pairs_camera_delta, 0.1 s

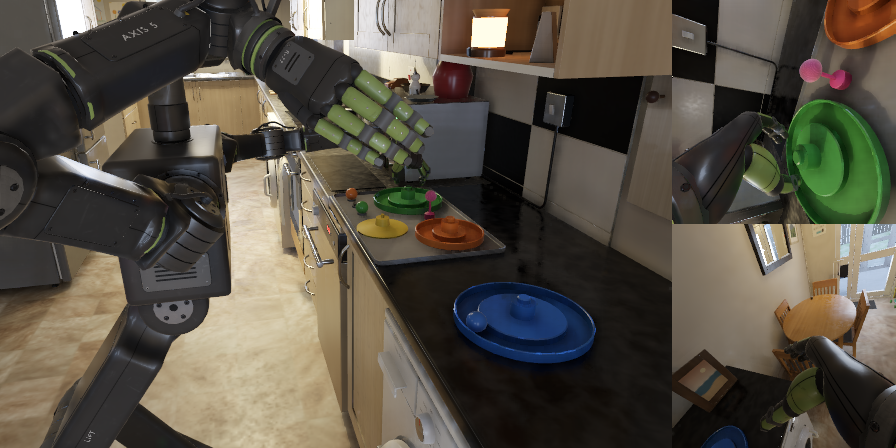R 62 -107 526, 77 47 43, 28 35 -89, 96, tips 15 -12 123, 21 106 124, 4 106 125, -13 107 122, -28 104 102. L 226 -135 1533, 11 58 80, -99 0 13, 58, tips 15 -10 124, 24 -83 126, 6 -83 125, -10 -40 66, -21 -39 59. Base. Camera 528, -1 -93 -37

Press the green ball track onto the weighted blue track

R: position x=+0 y=+0 z=+0 | L: position x=+1 y=+16 z=+11 thumb thumb_x=+0 thumb_y=+0 thumb_z=+0 index index_x=+0 index_y=+0 index_z=+0 ring ring_x=+0 ring_y=+0 ring_z=-1 little little_x=-1 little_y=+0 little_z=+0 | base forward=+0 left=+0 turn_left=+0.0
